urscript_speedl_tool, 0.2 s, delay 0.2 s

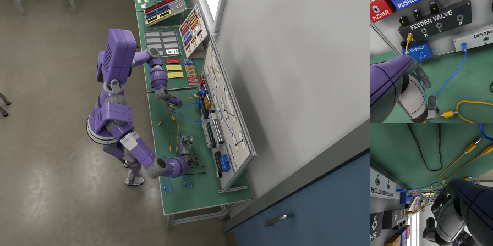R 160 1430 779, 37 -39 84, -43 73 53, 6, tips 18 32 106, 18 62 107, 6 44 74, -10 41 66. L 57 1463 1002, 4 99 -16, -85 -5 -52, 9, tips 17 -30 107, 18 -64 108, 6 -44 74, -10 -40 65. Base. Camera 1576, 7 85 52, 100 -8 0

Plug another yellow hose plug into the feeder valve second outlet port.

speedl(in_tool([0.000, 0.000, 0.000, 0.00, 0.00, 0.00]), a=5) # right
rq_move(237) # right
set_thumb([0.000, 0.000, 0.000]) # right
set_index([0.000, 0.000, 0.000]) # right
set_middle([0.000, 0.000, 0.000]) # right
set_ring([0.000, 0.000, 0.000]) # right
speedl(in_tool([-0.007, 0.026, 0.108, 0.07, -0.08, 0.51]), a=5) # left
rq_move(230) # left
set_thumb([0.000, 0.000, 0.000]) # left
set_index([0.000, 0.000, 0.000]) # left
set_middle([0.000, 0.000, 0.000]) # left
set_ring([0.000, 0.000, 0.000]) # left
set_base([0.000, 0.000, 0.00])
